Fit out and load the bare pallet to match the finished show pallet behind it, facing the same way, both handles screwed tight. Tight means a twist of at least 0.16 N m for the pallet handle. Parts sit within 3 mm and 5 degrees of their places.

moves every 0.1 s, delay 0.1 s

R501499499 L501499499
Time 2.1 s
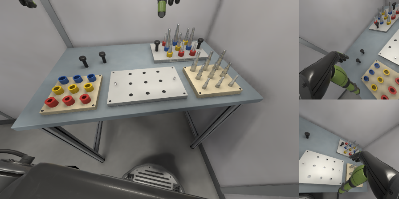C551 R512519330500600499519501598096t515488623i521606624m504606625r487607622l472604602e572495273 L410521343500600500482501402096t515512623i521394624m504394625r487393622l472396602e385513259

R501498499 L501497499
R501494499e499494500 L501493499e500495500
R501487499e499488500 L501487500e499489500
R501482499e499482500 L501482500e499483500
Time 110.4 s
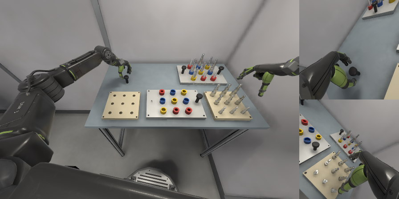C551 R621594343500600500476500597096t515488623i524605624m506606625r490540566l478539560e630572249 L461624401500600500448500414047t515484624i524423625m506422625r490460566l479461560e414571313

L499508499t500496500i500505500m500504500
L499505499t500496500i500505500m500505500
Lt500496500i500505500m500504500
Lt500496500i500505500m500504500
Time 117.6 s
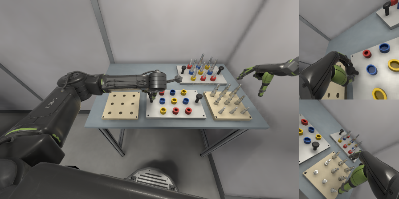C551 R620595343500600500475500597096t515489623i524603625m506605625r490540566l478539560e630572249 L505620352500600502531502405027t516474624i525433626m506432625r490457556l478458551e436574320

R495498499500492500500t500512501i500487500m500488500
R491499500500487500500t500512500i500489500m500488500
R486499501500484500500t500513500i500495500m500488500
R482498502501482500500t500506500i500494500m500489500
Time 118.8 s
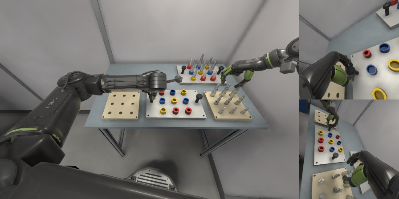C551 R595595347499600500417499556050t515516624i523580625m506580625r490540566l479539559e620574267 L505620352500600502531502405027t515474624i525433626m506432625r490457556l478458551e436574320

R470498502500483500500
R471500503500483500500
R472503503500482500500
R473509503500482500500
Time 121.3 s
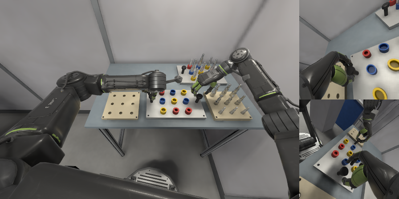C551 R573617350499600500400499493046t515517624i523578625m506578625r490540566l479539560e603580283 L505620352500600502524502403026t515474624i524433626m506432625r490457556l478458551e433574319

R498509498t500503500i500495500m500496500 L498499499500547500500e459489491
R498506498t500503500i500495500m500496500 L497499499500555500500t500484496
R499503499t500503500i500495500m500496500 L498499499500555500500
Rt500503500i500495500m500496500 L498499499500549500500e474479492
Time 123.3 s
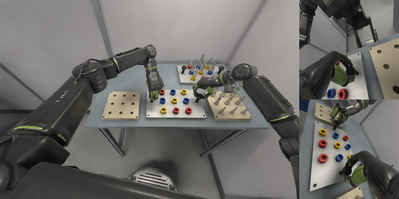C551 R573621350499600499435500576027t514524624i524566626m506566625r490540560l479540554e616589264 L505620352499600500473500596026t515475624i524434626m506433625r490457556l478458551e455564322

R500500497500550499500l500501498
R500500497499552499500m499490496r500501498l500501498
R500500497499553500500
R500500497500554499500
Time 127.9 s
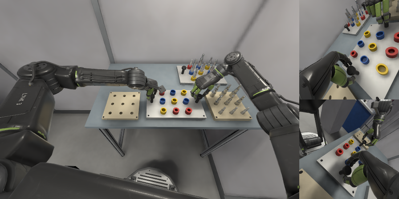C551 R573622350499600499402499479039t515520624i524574625m506574625r490540566l478539559e600577286 L505621352501600502455502411038t515480624i524427626m506427625r490460566l478461559e418562316

hold
R499499499500501500500t500504500i500496500m500495500 L500499499500501500500t500495500i500506500m500505500
R500499499500502500500 L500500499500502500500
R500499499500502500500t500504500i500496500m500495500 L500499499500502500500i500506500m500505500
R500499499500503500500t500499500i500496500m500495500 L499499499500503500500t500501500i500502500m500505500
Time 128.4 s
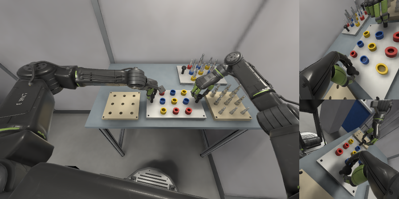C551 R573622350499600499402499481031t515523624i524570625m506569625r490540566l478539559e600578286 L505621352500600502453502412030t515477624i524431626m506431625r490460566l478461559e418562316

R499498499500504500500i500496500m500495500 L499499499500504500500t500497499i500503499m500501499
R499498498500508500500t500501500i499500500m501500500 L500499498500508500500t501489497i499506498m500503498r500500498l501500499
R500499498501520499500t501508499i499498499m500498499r500500499l500500499 L500500498499520501500t501486497i499508498m500504498r500500497l501500497e494491498
R501499499501532500500t501513498i499496499m500496498r500500497l501500497e526510475 L500499498499532501500
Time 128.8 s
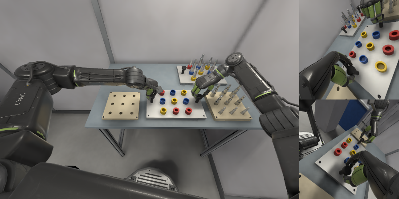C551 R573622350500600499400500497030t514523624i523568625m507567625r490540566l478539559e605580281 L505621352500600501439500421028t515475624i524432625m506433624r490460564l479461558e416560315

R501499498500536501500 L500499498500537500500r500500497
R500499498500536501500t502512497i500494499r500500497l501501497 L500499499500536499500t501487497i499510497m500506498r500500497l500500498
R500499498500535500500t503513497i499493498m500494498r500500497l501501497 L500499499500534499500t501485496m500507498l500500498
R500499498500534500500t504515496i499492498m499493497 L500499499500534500500t502483496i499511497r500500497l500499498
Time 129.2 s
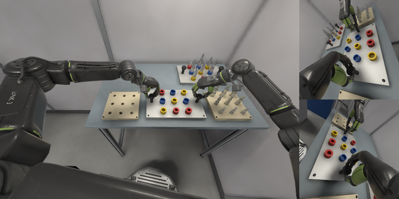C551 R574622350499600499412500548027t513525624i524568625m506566625r490540562l479540556e615583270 L505621352500600500407500462027t515475624i524432625m506433624r490460561l479460555e414558315

R499499498500535500500t504516496i499491498r500500497l500500498 L500499499500535500500l501499498e512509505
R499499498500537500500t504518496i499490498m499491497r500501497l500500498e509504485 L500499498500537499500t501488497i499508498m500504498r500499497l500499498
R499499498500538500500m500491497l500500498 L500499498500539499500t501487497m500505499l500499498
R499499498500541500500 L500499498500542500500t501485496i498510498m500506498l500499498e531512510
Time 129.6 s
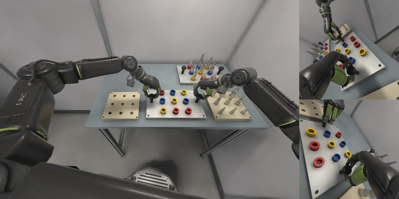C551 R574621350499600499450500587026t513526624i524568625m506566625r490541558l479540553e619584263 L505621352500600500401500516027t515475624i524432625m506433624r490459558l479459553e420563317

R499499498500544500500r500501498l500501499 L500499498500545500500t502483495r499499499
R499499498500548499500 L500499498500548500500t501489497i499508498m500504498l500499499
R499500498500553499500 L500499498500552500500t501486497m500505499r500499499e560500511
R498499498500553499500i498489497r499501499l500501499 L500499498500550500500t502484496i499509497m500505498r500499499
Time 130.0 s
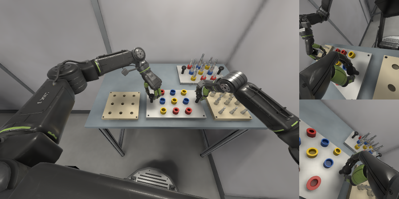C551 R574622350498600500518501598026t514526624i524568625m506565625r490542557l478541552e616588265 L505621352500600499436500577027t515475624i524433625m506434624r490459557l478458551e440565322

R498499499500550499500 L500499498501543500500t502482495i499510497m500506498
R498499499500538499500 L499499498501529500500r500499499
R498499499500519499500 L499498498500514501500
R499499499
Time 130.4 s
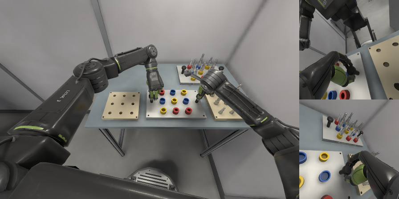C551 R574622349498600501566501575026t513525624i523567625m506565625r490542556l478542551e606592273 L506621352500600499475501597027t516475624i524433625m506434624r490458556l478458551e455565322

L499498498501500501500
R499499499500500499500
hold
Rt505518495m500493498r500501499
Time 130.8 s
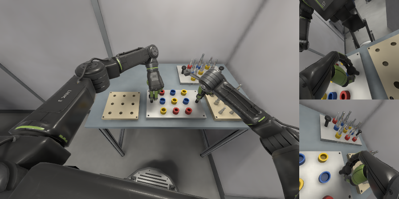C551 R574622349499600501566500575026t514525624i523567625m506565625r490542556l478542551e606592273 L506621352499600500475500597027t516476624i524433625m506434624r490457556l478458551e455565322

R499499499500499500500t502509498i499495499m500496499r500501500 L499499499501499500500t500491498i499505499m500502499
R499499500500497500500t499500500i500499500m500499500r500499500 L498499499501497500500t499500500i500501500m500501500
R499499500500484500500t500498500i500502500m500502500r500499500 L498499499501484501500t500502500i500498500m500498500
R499500500500464500500t500496500i500504500m500504500 L498499499500463501500t500504500i500496500m500496500e461501500
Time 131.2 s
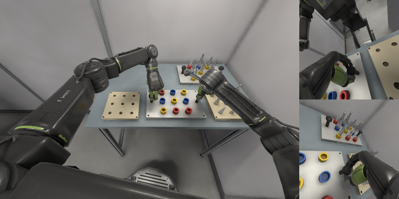C551 R573622350499600500552500586030t514523625i523569625m506566625r490542556l478542551e608591272 L506621352499600500459499591031t515478624i524432625m506433625r490457556l478458551e451565322

R498500499500450500500t501496500i500506500m500507500r500499502l500499501 L498499500500449500500
R498498499500445500500t501496500i500504500m500507500r500499504l501497503 L497499500501445499500e440500492
R499497500501446500500t501499500m500504500l501498505e520482484 L498498499501446499500t501500500i500498500m500497500r500500503l500502502
R501498500501450501500r500499506l501499503 L498498500500449499500t500499500i500498500r500501503l500501503
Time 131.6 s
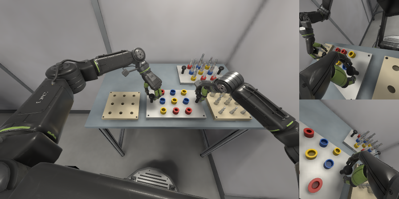C551 R573622350500600500475500597039t515519625i523573625m506573625r490541560l479539555e619586263 L505621352499600500406499535036t516480624i524428625m506429625r490458557l478459552e428564320

R501499500500455501500l500500502 L499499500500454499500m500497501r500502507l501502506e467485490
R501498500500461501500r500500504l500501503 L499499500501460499500t499500500r500501504l500501503
R500498500501466501500r500500502 L499498499501465499500r500501503
R499498499501468501500r500500502l500500503 L499499498500468500500r500500502l500500502e493479497
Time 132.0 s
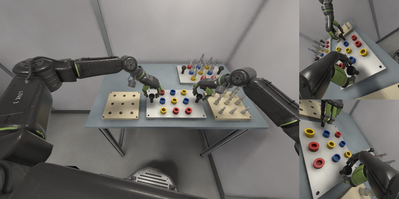C551 R573622350499600500431500573039t515520625i523573625m506573625r490540564l478540557e619583265 L505621352500600501401500483038t515479624i524427625m507427625r490459562l478460556e416557316

R498499499500468500500 L499499498500469500500i499500500
R500498500500469500500r500500501 L499499498500469499500r500500502e498495499
R500499499500469500500l501500501 L500499498500469499500r500500502l500500502e498514500
R499499499500468500500 L500499499500468500500
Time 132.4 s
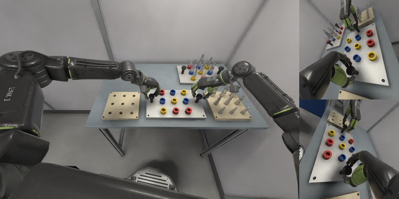C551 R573622350499600499406499534039t515520625i523573625m506573625r490540566l478539559e613582273 L505621352500600500419500441038t515480624i523427625m507427625r490459564l478460558e414555315

R498500499500463499500 L499499500500461500500r500500502
R499498499501460499500e470482534 L499497500501458500500l501501501e515529505
R499498499500473500500 L499498500501471500500
hold
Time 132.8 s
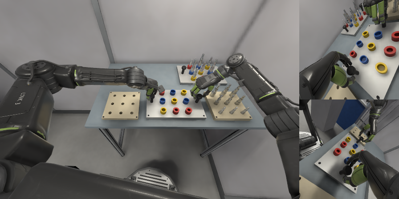C551 R573622350499600499401499484039t515520625i523573625m506573625r490540566l479539560e603576284 L505620352500600501460501408038t515480624i523427625m507427626r490459566l479461560e419563316

R500499498
hold
L500499498500500500500
hold
